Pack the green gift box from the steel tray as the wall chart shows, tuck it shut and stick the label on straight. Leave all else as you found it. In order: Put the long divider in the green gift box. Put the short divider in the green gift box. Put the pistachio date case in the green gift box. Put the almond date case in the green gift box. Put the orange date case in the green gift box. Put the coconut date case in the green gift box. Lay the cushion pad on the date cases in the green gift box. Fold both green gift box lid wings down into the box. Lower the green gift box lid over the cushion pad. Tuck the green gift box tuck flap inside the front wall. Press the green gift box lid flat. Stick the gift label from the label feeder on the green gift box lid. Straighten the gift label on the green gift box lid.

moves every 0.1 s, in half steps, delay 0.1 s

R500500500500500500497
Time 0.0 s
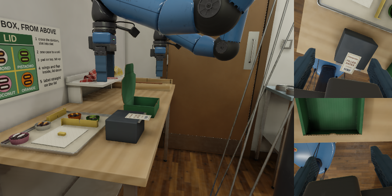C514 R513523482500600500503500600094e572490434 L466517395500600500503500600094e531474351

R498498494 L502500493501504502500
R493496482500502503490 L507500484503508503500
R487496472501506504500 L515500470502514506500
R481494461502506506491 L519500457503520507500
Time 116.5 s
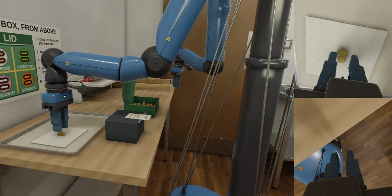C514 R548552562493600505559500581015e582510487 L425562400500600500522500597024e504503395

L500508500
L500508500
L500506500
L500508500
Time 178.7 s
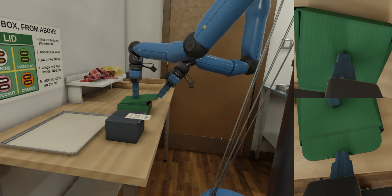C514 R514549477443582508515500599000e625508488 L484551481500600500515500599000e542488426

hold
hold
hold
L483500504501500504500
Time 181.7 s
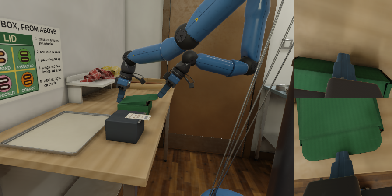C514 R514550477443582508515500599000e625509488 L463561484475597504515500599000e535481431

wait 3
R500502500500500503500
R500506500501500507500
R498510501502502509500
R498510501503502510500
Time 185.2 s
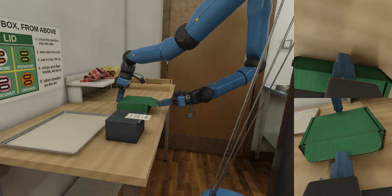C514 R513559477405526514515500599000e636508492 L462560484474597504515500599000e535481430

R490508503
R490506503
R491504502500500500500
hold
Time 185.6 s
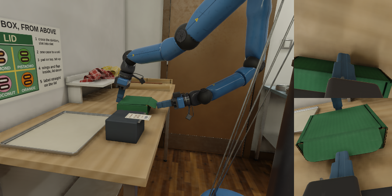C514 R512561477405526514515500599000e635508491 L462560484474597504515500599000e535481430

hold
L507502499
R493500503501502504500 L509502498
R494502502502502512500 L512504498
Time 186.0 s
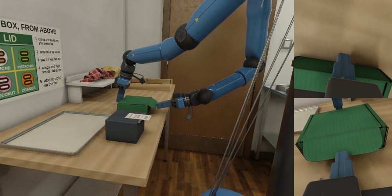C514 R512561477404526514514500599000e634508491 L463560484475597504515500599000e535481430

R494502502503502516500 L512504498
R493500501504502517500 L512504498
R493496501503502516500 L513504497
R494492502501500514500 L516504497
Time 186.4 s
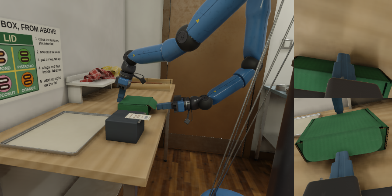C514 R512563476402515515515500599000e631509490 L464560484475597504515500599000e536482430

R491486502502500512500 L514504499
R493484501500502510500 L513502497
R494484502 L512500498
R494484502 L510502500
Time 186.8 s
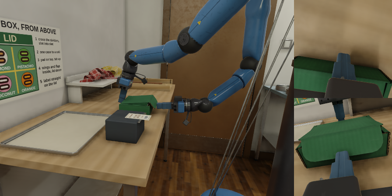C514 R512561476401508515515500599000e630509490 L465560484475597504515500599000e537484429

R494482502 L509502498
R496484501 L510500497
R497486503
R497490503
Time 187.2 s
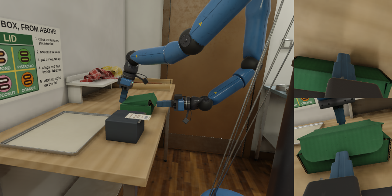C514 R511558476401508515515500599000e631509490 L467560484475597504515500599000e538485428

L504500499
hold
hold
R496494501
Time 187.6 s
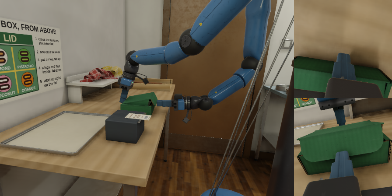C514 R511558476401508515515500599000e631509490 L467560484475597504515500599000e539485428

R496490501 L506500498
R497486503 L507500499
R497484503 L509502498
R497484503 L509500498
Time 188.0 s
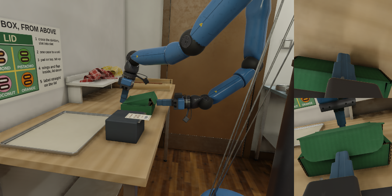C514 R511557476401508515515500599000e632508491 L467560484475597504515500599000e539486428

R497484503 L512500498
R497484503 L512502498
R496484501 L513500497
R496486501 L513500497
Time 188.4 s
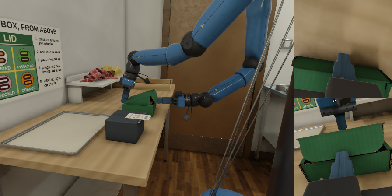C514 R511554476401508515515500599000e634508491 L469560483475597504515500599000e540487427

R497488503 L513500497
R497488503 L514502499
R497490503 L514502499
L514502499
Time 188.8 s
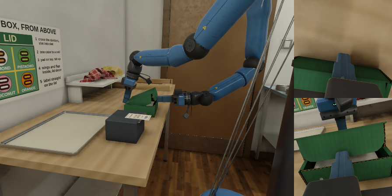C514 R511552476401507515515500599000e634508491 L471560483475597504515500599000e543489426

R497494503 L513502497
L513502497
L510502500
L507502499
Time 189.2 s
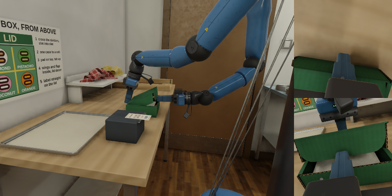C514 R511552476401507515515500599000e635508491 L473560483475597504515500599000e544490425

hold
L503502497500500500500
hold
hold
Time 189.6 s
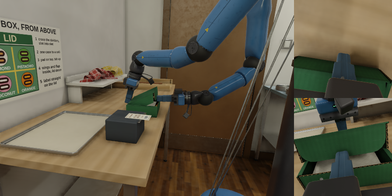C514 R511552476401507515515500599000e635508491 L474560483475597504515500599000e545491425

hold
L504498499
L506492498498500501500
L504488499
L504488499
